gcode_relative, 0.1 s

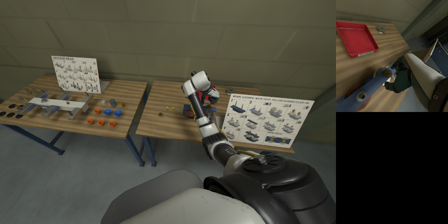R 456 -463 166, 0 0 -100, -4 -100 0, 29, tips 15 17 124, 15 77 126, 7 43 74, -10 40 66, -21 39 59. Base. Head -22 50. Camera 64 -33 692, 59 -24 -77, -37 -93 0

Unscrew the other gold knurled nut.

G91 G1 X-2.4 Y-3.1 Z-3.2 A-0.4 B0.1 C-1.0 S28.8
